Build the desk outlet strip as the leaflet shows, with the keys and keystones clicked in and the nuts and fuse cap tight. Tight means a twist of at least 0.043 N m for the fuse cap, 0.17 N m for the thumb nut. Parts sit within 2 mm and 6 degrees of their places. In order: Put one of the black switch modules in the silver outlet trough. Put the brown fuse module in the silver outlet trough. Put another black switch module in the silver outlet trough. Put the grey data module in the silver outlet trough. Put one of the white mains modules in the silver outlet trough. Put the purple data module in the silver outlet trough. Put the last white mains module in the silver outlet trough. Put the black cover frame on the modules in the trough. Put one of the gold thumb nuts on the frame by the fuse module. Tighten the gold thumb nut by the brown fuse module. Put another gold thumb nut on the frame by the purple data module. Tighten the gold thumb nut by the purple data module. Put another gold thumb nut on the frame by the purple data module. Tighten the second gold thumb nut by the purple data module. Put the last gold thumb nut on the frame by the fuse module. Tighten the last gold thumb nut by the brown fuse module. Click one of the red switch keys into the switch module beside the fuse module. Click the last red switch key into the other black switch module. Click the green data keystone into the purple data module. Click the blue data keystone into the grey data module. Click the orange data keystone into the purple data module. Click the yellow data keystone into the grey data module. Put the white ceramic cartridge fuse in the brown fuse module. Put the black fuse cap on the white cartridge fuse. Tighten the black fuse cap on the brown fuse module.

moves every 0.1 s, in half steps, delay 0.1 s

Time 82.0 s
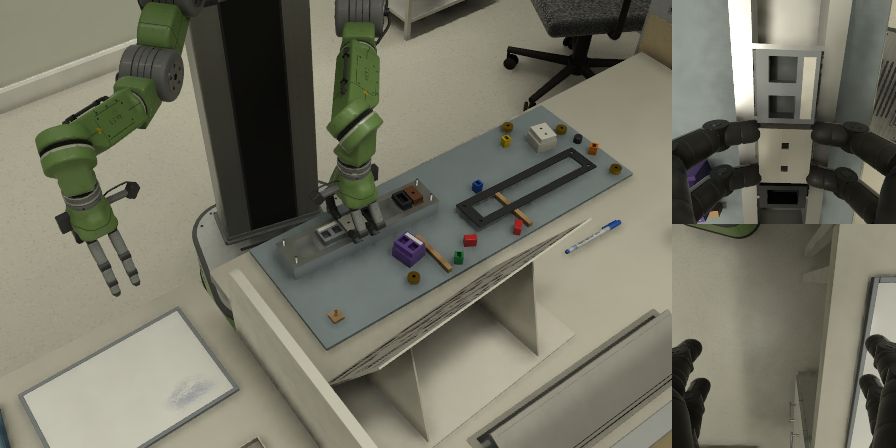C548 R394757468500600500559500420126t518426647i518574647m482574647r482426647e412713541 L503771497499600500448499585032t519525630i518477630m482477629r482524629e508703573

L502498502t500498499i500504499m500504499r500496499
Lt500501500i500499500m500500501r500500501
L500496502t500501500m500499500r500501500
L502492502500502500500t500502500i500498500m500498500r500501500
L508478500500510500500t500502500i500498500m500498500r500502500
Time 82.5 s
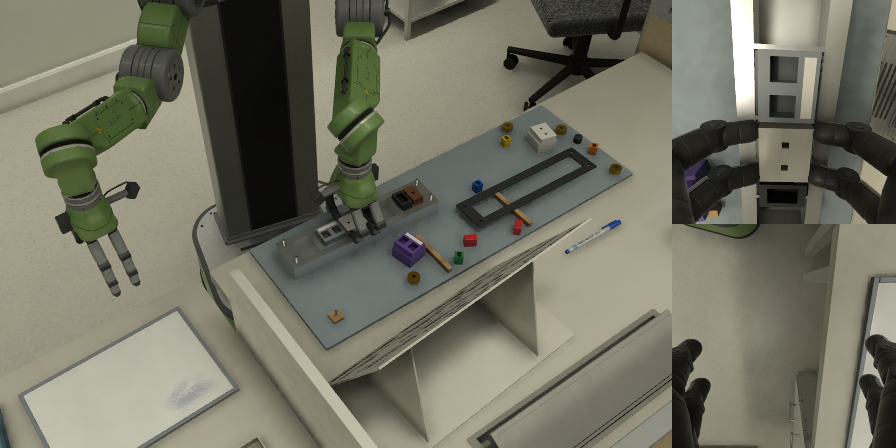C548 R394757468500600500559500420126t518426647i518574647m482574647r482426647e412713541 L503770497498600500448499585036t519527630i518475631m482475630r482526630e508702573

L518464494498520500500t500503500i500497500m500497500r500502500
L534468485498544500500t500502500r500502499
L548484480500566500500i500498500r500501499
L552496477500578498500i500498500r500501500
L550498476500580498500m500499500
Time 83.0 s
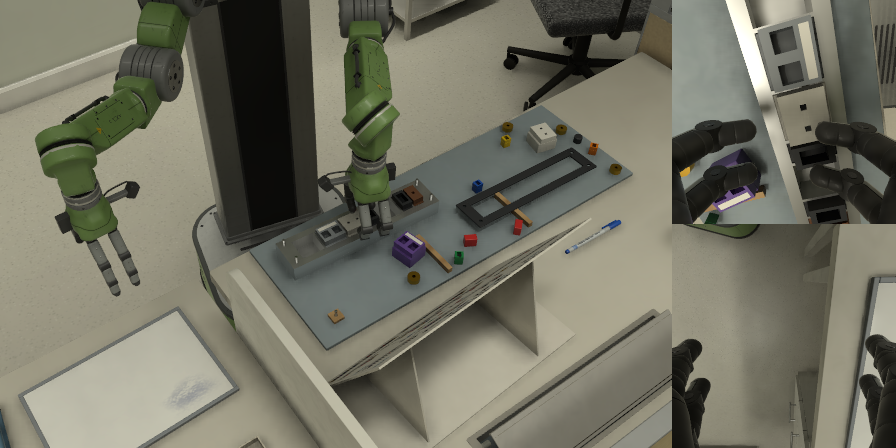C548 R394757468500600500559500420126t518426647i518574647m482574647r482426647e412713541 L512765492499600501488499599041t519529630i518472631m482472630r482528630e510701569

L548498480498580498500
L547498482498580500500
L550500480498582500500
L552500477498578500500
L546508480498562500500
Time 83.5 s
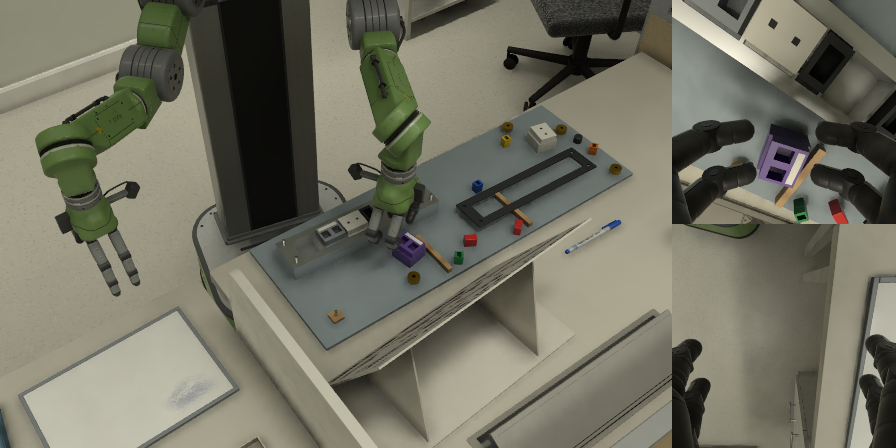C548 R394757468500600500559500420126t518426647i518574647m482574647r482426647e412713541 L525765487499600501556500583042t519529630i518471631m482471630r482529630e515703563

L536514486498542500500
L520512494498522498500
hold
hold
hold
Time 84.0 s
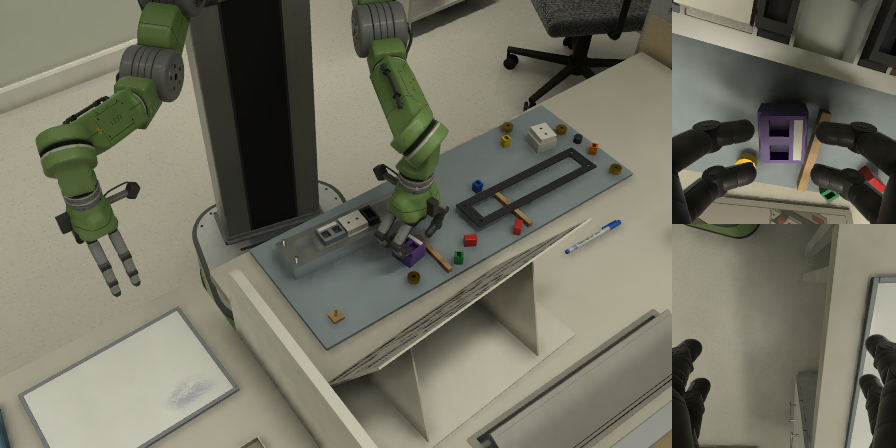C548 R394757468500600500560500420126t518426647i518574647m482574647r482426647e412713541 L529767484500600500571500570042t519529630i518471631m482471630r482529630e516704560

hold
hold
L500500500
L500500500
hold
hold
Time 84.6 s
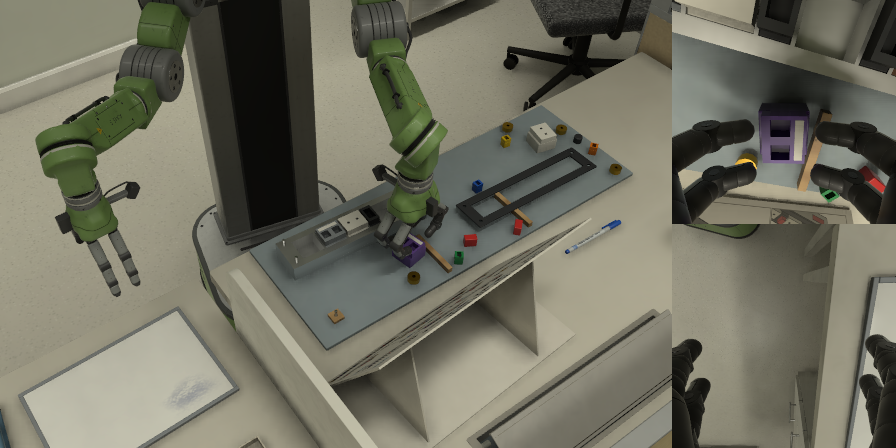C548 R394757468500600500559500420126t518426647i518574647m482574647r482426647e412713541 L529767484500600500571500570042t519529630i518471631m482471630r482529630e516704560

L500508502500498500500
L500516502
L502518502
L502516502t500500501
L502514502
L500510502
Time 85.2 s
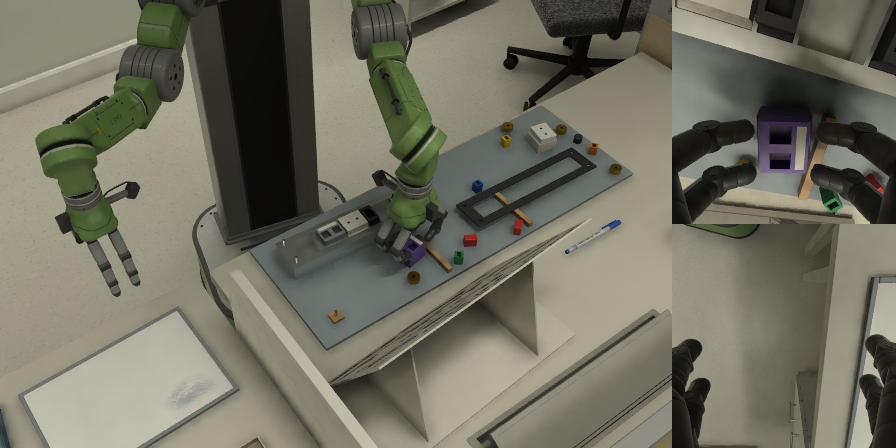C548 R394757468500600500559500420126t518426647i518574647m482574647r482426647e412713541 L529771484500600500570500571043t519529630i518471631m482471630r482529630e516705560

L500504502
L500500502
hold
Lt500497500i500503500m500502501r500498501
Lt500494500i500505500m500508501r500492501
Li500505500m500505500r500493500
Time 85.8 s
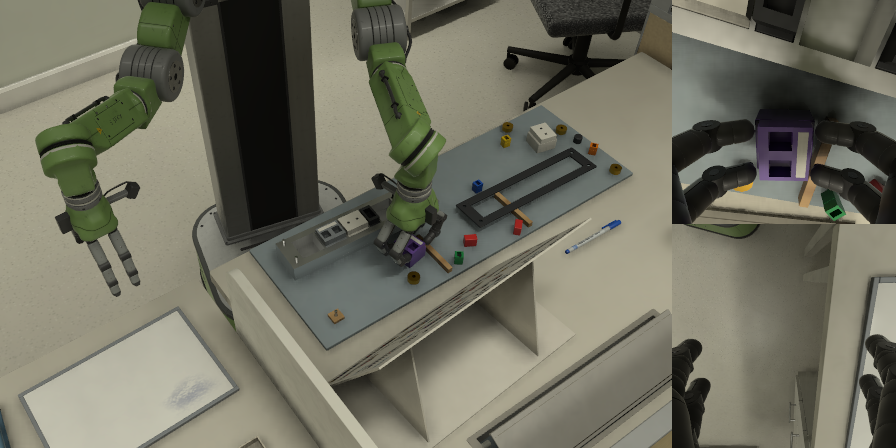C548 R394757468500600500559500420126t518426647i518574647m482574647r482426647e412713541 L529772484500600500570500571042t519529631i518471631m482471630r482529630e516706560

Li500505500m500505500
Lt500501499i500502499m500503498
Lt500498497i500508496m500509496r500491496
L502500502t500493496i500513494m500515493r500486493
Lt500491496i500514494m500516493r500484492
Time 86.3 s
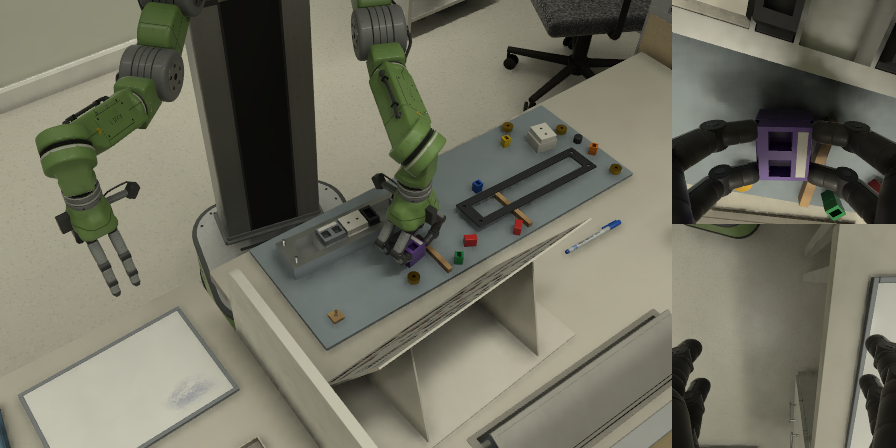C548 R394757468500600500559500420126t518426647i518574647m482574647r482426647e412713541 L529772484500600500570500571033t519525630i518476630m482476630r482525631e516706560

Lt500492497
Lm500514494
L500500502
L500496502500498502500
L498480502500492502500
L493458503500484500500
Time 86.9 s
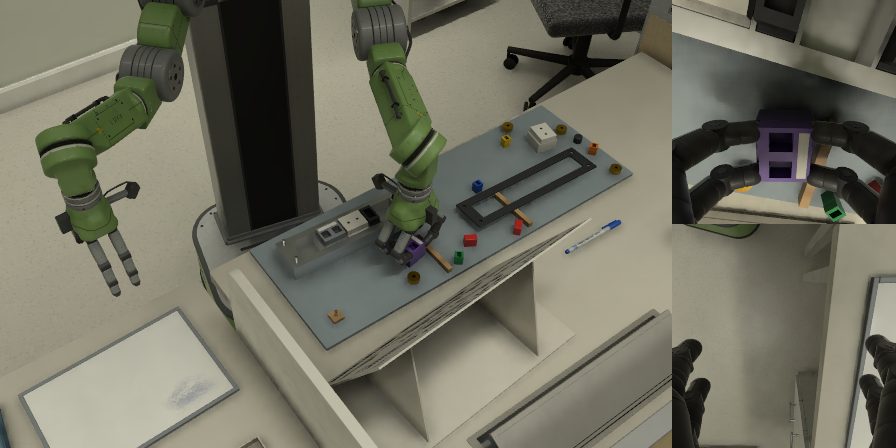C548 R394757468500600500559500420126t518426647i518574647m482574647r482426647e412713541 L529771484499600500569500573032t519525630i518477629m482477630r482524630e516705560

L473438502500466500500
L448430503500448500500
L430442503500438500500
L420464502502434500500e472482498
L417482504502432500500e472488498
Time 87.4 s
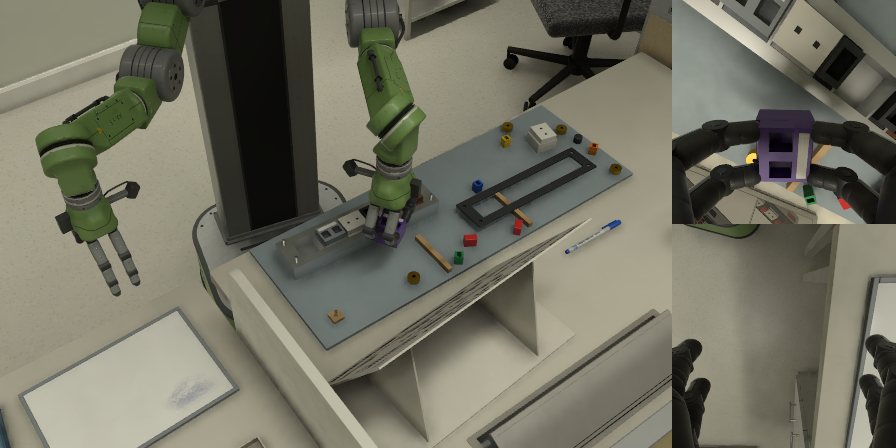C548 R394757468500600500559500420126t518426647i518574647m482574647r482426647e412713541 L516758484500600500531500595032t519524630i518477629m482477630r482524630e511699561

L420490502502432502500
L418496502500432502500
L415500503500432502500
L409500504500434500500
L405504503500436500500
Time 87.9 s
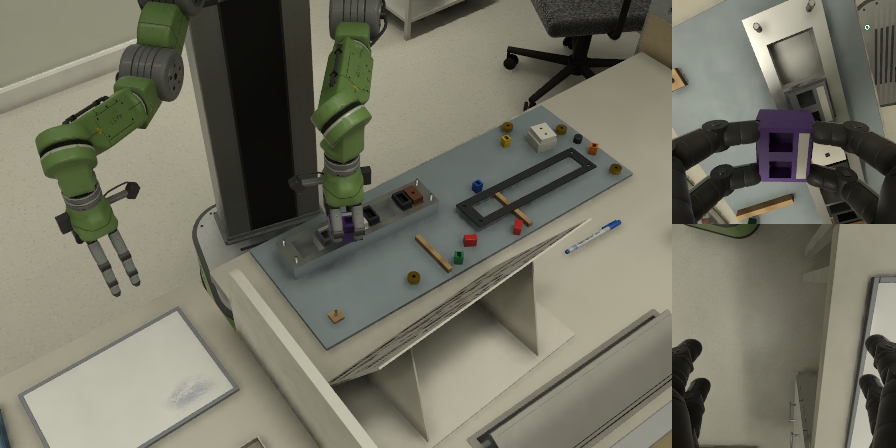C548 R394757468500600500560500420126t518426647i518574647m482574647r482426647e412712541 L494757484500600500472500596032t519524630i518477629m482477630r482524630e504695561

L426518502500452502500
L454530502500470502500
L481524504500486502500
L495508503
hold
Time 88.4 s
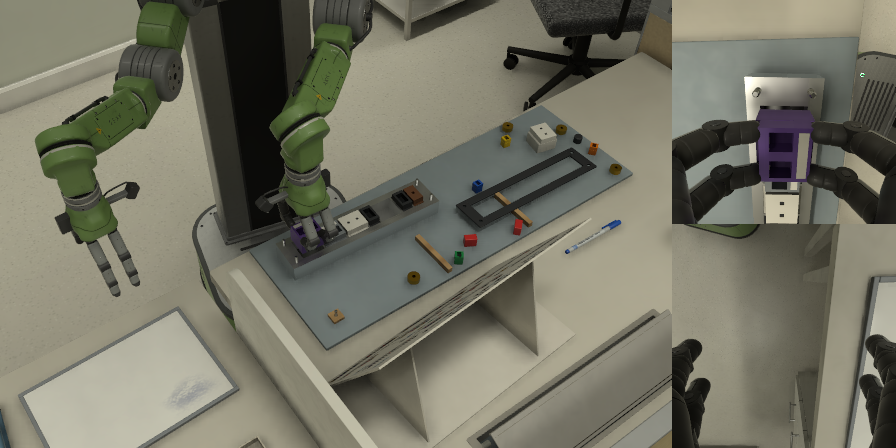C548 R394758468500600500559500420126t518426647i518574647m482574647r482426647e412712541 L482761484500600500449500586032t519524630i518477629m482477630r482524630e499695559

hold
L500502502500500502500
L500504500
L502506500
L502506500
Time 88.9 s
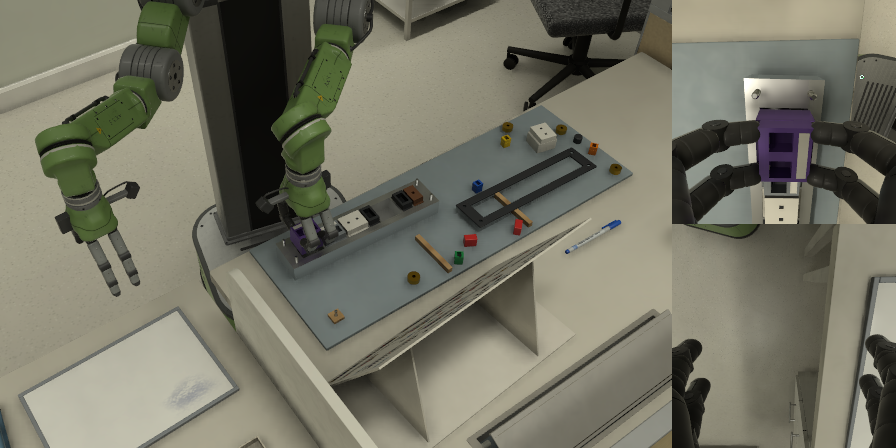C548 R394758468500600500559500420126t518426647i518574647m482574647r482426647e412712541 L482762484499600500449499586032t519524630i518477629m482477630r482524630e500695559

L502504502
hold
hold
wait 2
L502500502
L502502502500498500500
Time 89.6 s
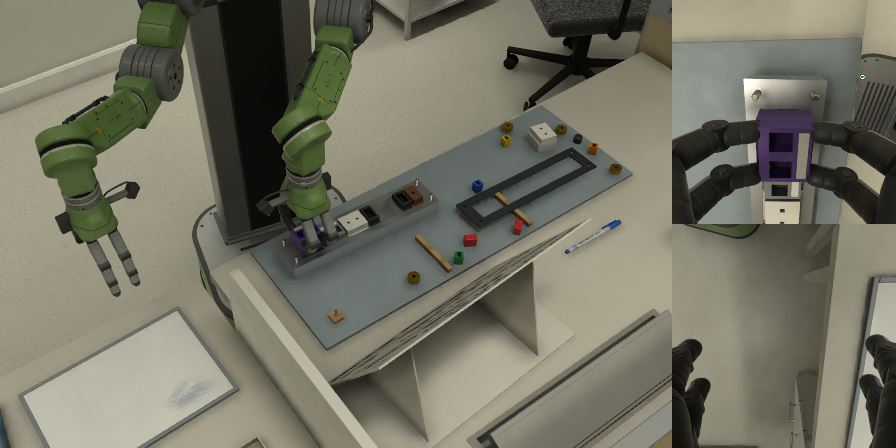C548 R394758468500600500559500420126t518426647i518574647m482574647r482426647e412712541 L482763484499600500449499586032t519524630i518477629m482477630r482524630e500695559

L502506502
L502508502
L501510504
L501512504
L499514504
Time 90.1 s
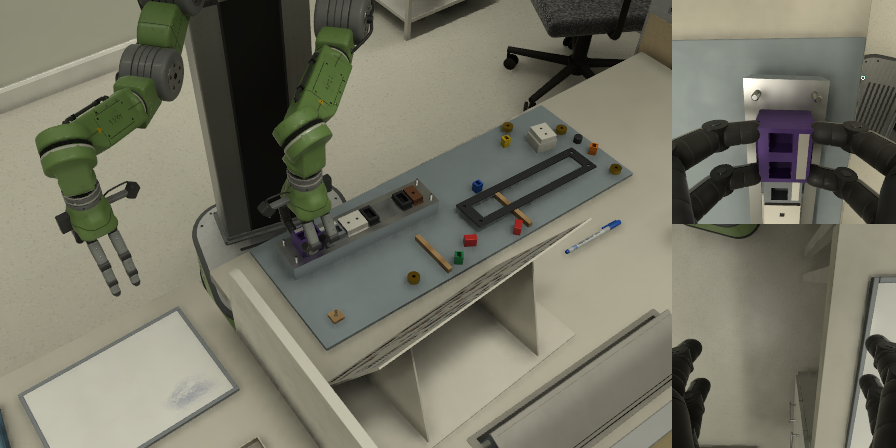C548 R394757468500600500560500420126t518426647i518574647m482574647r482426647e412712541 L482765484499600500448499585032t519524630i518477629m482477630r482524630e500696559

L500514502
L500510502
L502510502
L502510502
L502510502
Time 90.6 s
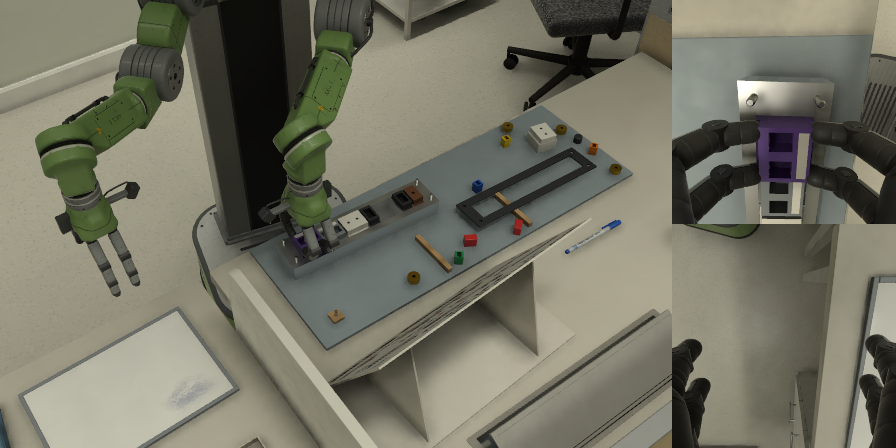C548 R394757468500600500559500420126t518426647i518574647m482574647r482426647e412712541 L482769484499600500448499585032t519524630i518477629m482477630r482524630e500697559

L500510502
L500508502
hold
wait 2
Lt500496499i500507498m500508498r500492498
Lt500500499i500501500m500501500r500499500
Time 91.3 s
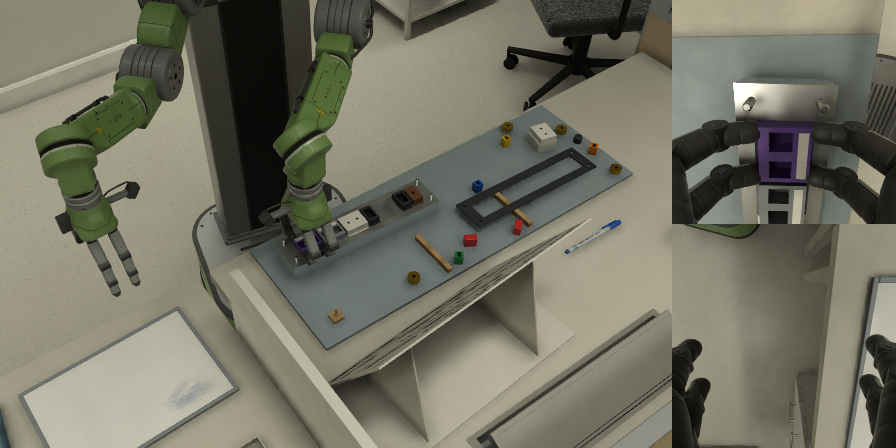C548 R394757468500600500559500420126t518426647i518574647m482574647r482426647e412712541 L482770484499600500448499585033t519525630i518476630m482476630r482525631e499698559

L502496502t500501500i500499500m500499500r500501500
L502492502t500502500i500499500m500499500r500501500
L502470502t500502500i500498500m500498500r500502500
L511450507500498500500t500503500i500498500m500498500
L553454520500490500500i500497499m500497499r500503499
L600476537502480500500i500498500m500497500
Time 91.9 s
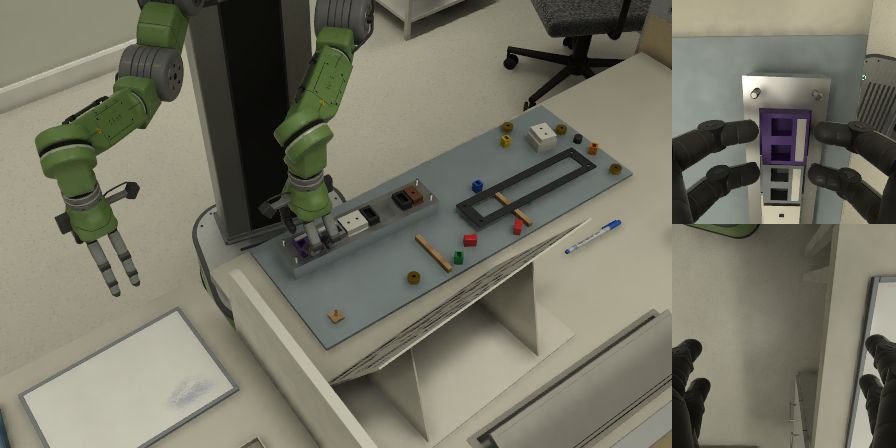C548 R394758468500600500559500420126t518426647i518574647m482574647r482426647e412712541 L486763485499600500446500584039t519529630i518473630m482473630r482527631e501696561

L626494549502474500500i500498500m500498500r500501500
L634500551500470500500
L634504551500464500500e538520548
L632504550500462498500e534524540
L629504554502458498500e530518538
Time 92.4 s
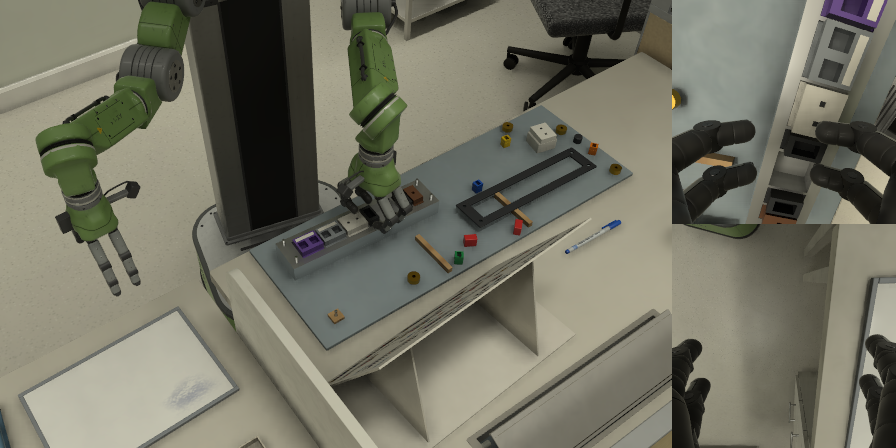C548 R394757468500600500560500420126t518426647i518574647m482574647r482426647e412713541 L519763498498600499425499566042t519529630i518472630m482472630r482529630e512699575

L628502558502456498500
L625504563500456498500
L624504569501454496500
L621504574500454498500
L618504578500454498500
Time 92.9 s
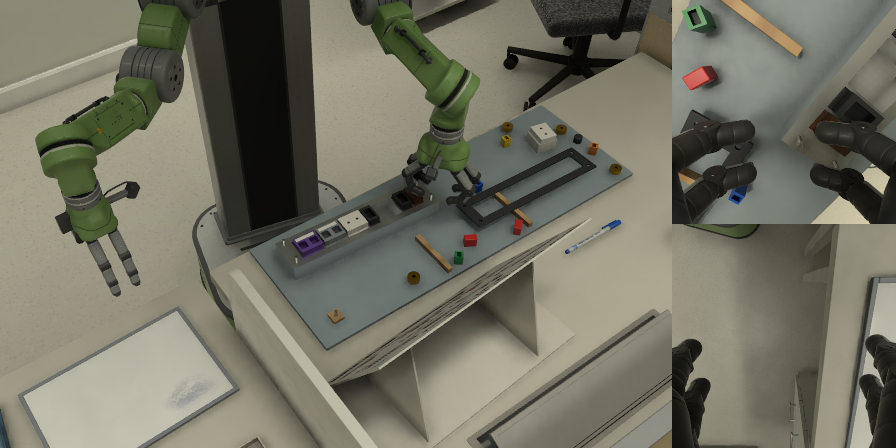C548 R394757468500600500560500420126t518426647i518574647m482574647r482426647e412713541 L550763514499600499405499532042t519529630i518472630m482472630r482528630e518700584

L615504583502454498500
L612504587503454497500
L611502591501456496500
L606504594500458498500
L603504597500460498500
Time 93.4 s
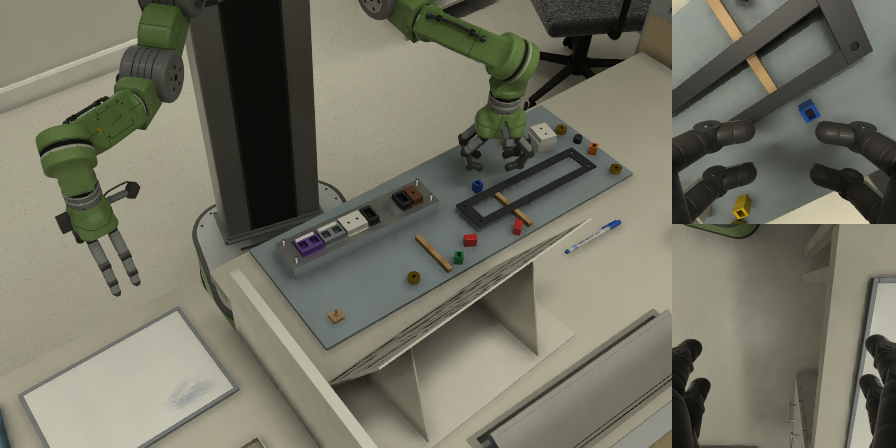C548 R394757468500600500560500420126t518426647i518574647m482574647r482426647e412713541 L578764535499600499400499493042t519529630i518472630m482471630r482528630e523700589

L603504597502464498500
L603502597502468498500
L596504591502472498500
L576510574501480496500
L552514551501488496500
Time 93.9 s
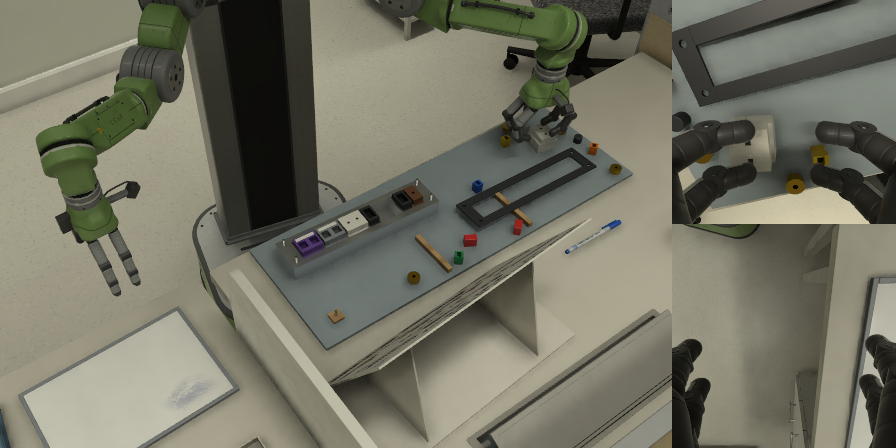C548 R394757468500600500560500420126t518426647i518574647m482574647r482426647e411713541 L602766558499600499406499467042t519529630i518472630m482471630r482528630e533700591

L527510527500494498500
L510504510
hold
hold
L496502499502498498500
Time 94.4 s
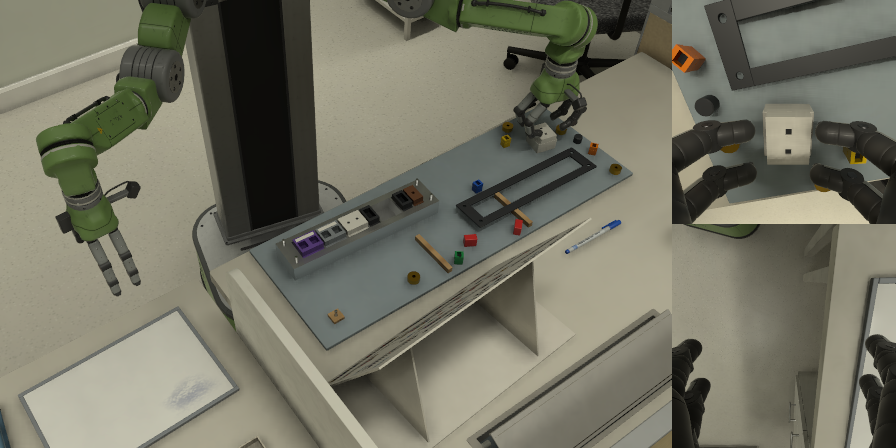C548 R394757468500600500559500420126t518426647i518574647m482574647r482426647e412713541 L606767561500600499406499465042t519529630i518472630m482471630r482528630e535700591

L492508498504496499500
L492514498502496498500
L496518499
L500516502
L500512502
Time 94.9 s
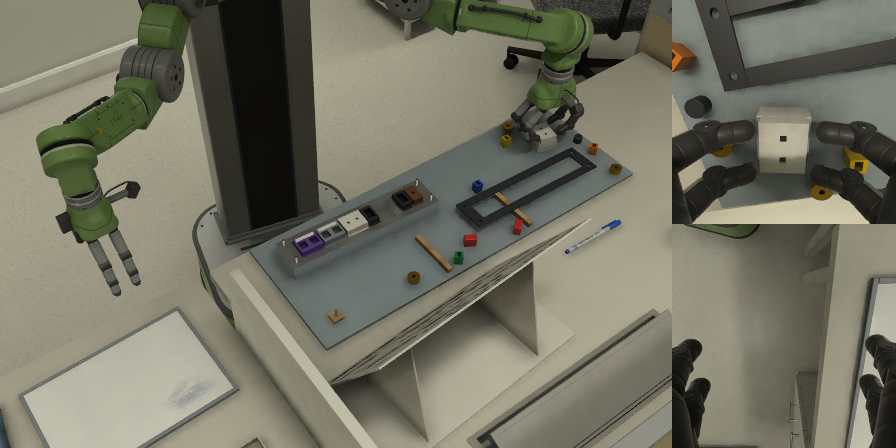C548 R394757468500600500560500420126t518426647i518574647m482574647r482426647e412713541 L605770561501600501407501463042t519529630i518472630m482471630r482528630e534701591

L500506502
hold
hold
Lt500496500i500502500m500503500r500497500
L500500502t500494500i500504500m500505500r500495500
hold
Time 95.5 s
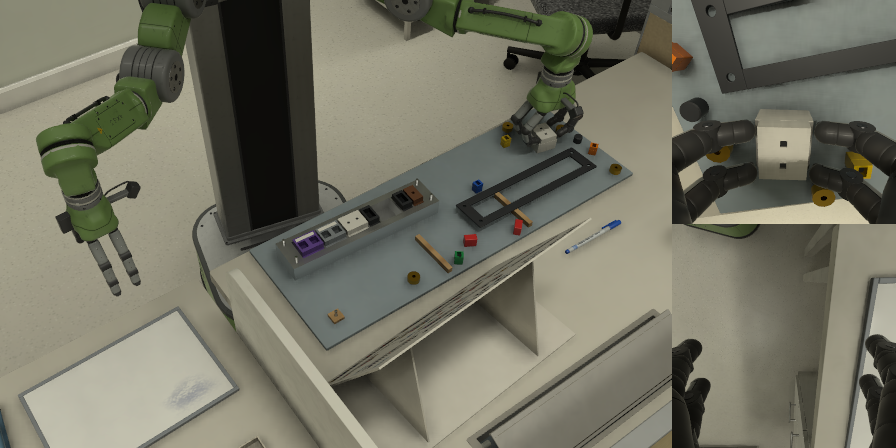C548 R394757468500600500559500420126t518426647i518574647m482574647r482426647e412713541 L605772561501600501407501463037t519526630i518473630m482473630r482526630e534702591

Li500504500m500505500r500495500
Lt500501500i500502500m500502499r500498499
Lt500497498i500508497m500508496r500492496
Lt500493497i500513495m500513494r500487494
Lt500492497i500514494m500514494r500485494
Lr500486494
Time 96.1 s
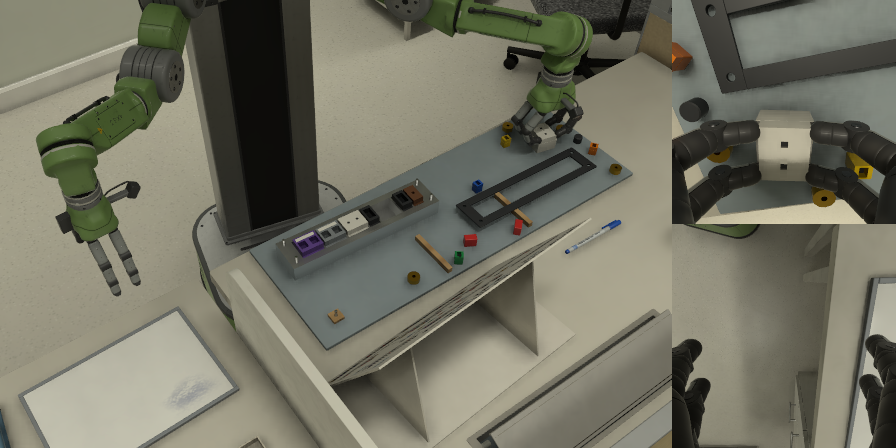C548 R394757468500600500560500420126t518426647i518574647m482574647r482426647e412713541 L605772561501600501407501463032t519524630i518476630m482476629r482524630e534702591

Li500512495
Lt499493497
L500496502
L498482500500502500500
L495464495500506500500
L480442479500516500500e488494497
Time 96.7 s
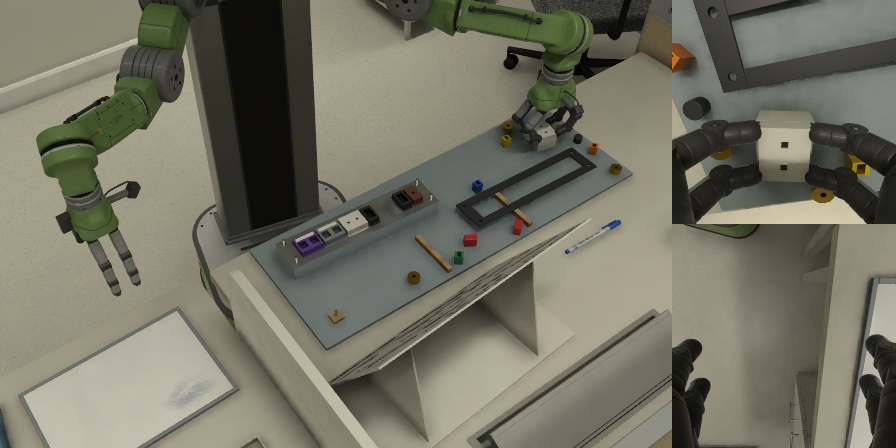C548 R394757468500600500560500420126t518426647i518574647m482574647r482426647e412713541 L605769560501600501407501464032t518524630i518477630m482476629r482524630e534701591

L462430461500524500500
L444440438500532500500
L431460423500536502500
L424482417500542502500
L423492415500544502500
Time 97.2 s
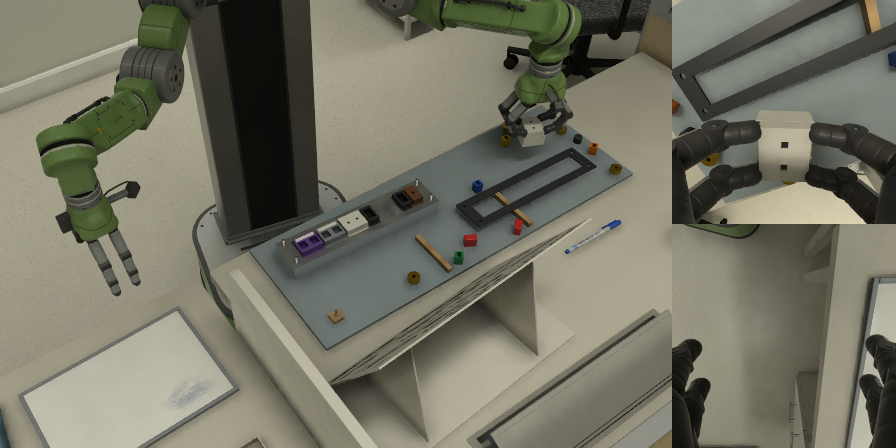C548 R394757468500600500559500420126t518426647i518574647m482574647r482426647e412714541 L591756544502600501400502492032t518524630i518477630m482476629r482524630e527698589

L420498418500548502500
L415500421500548502500
L410500428500550502500
L404500435500552502500
L400498443498552502500
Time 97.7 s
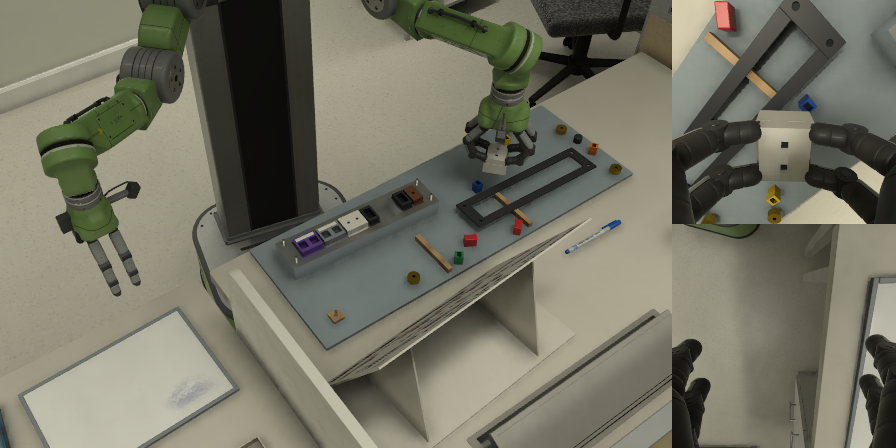C548 R394757468500600500560500420126t518426647i518574647m482574647r482426647e412714541 L569756525502600501406501535032t518524630i518477630m482476629r482524630e521698586

L397498448498550502500
L393500455500548502500
L392500461499548504500
L391500467499544504500
L388500469500540502500
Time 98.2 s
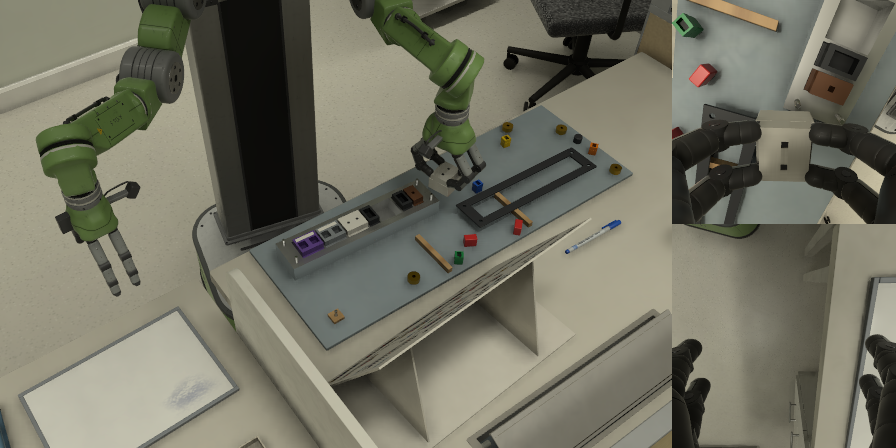C548 R394757468500600500559500420126t518426647i518574647m482574647r482426647e412714541 L542756513501600500429501570032t518524630i518477630m482476629r482524630e515698586

L390502471500536502500
L397506473500532502500
L425520479500522502500
L454530488500514502500
L480524496
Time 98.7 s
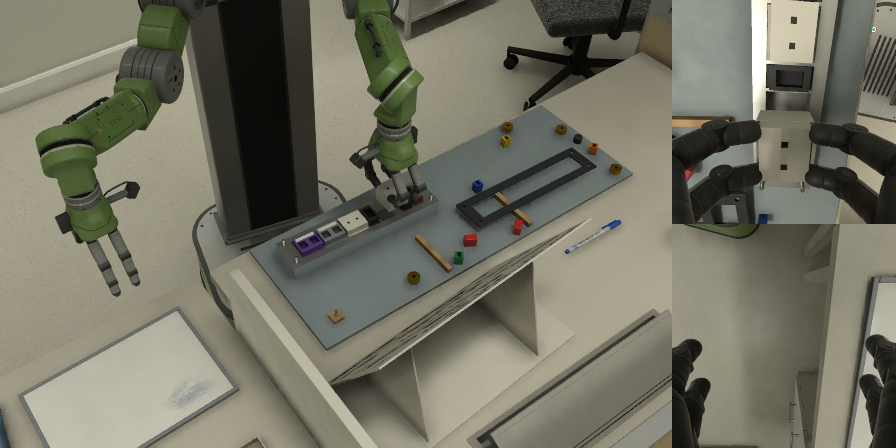C548 R394758468500600500560500420126t518426647i518574647m482574647r482426647e412714541 L520760506501600500447501585032t518524630i518477630m482476629r482524630e511699583

Lt501492496i499512495m499512496r499486495
hold
hold
L500502502497500505500
L500504502496498509500
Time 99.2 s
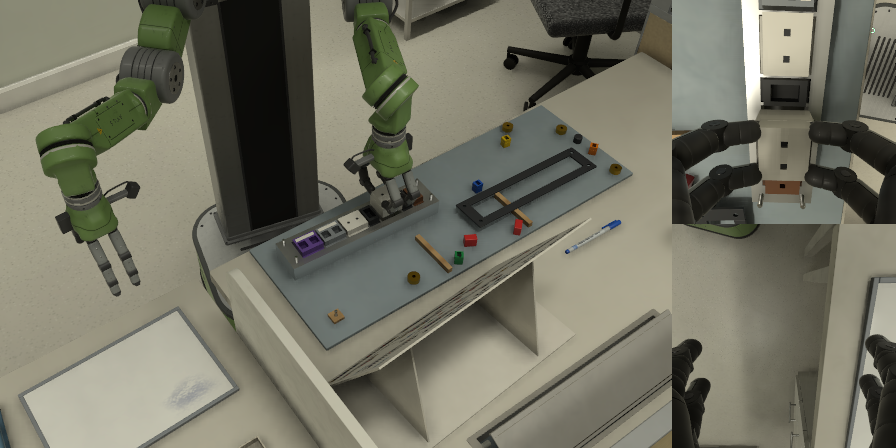C548 R394757468500600500559500420126t518426647i518574647m482574647r482426647e412714541 L519761506499600499448500586032t519524630i518476630m482476630r482524630e511700583

Re500498498 L502506502e503516503
L502506502e502516500
Re500498500 Le500512498
hold
hold
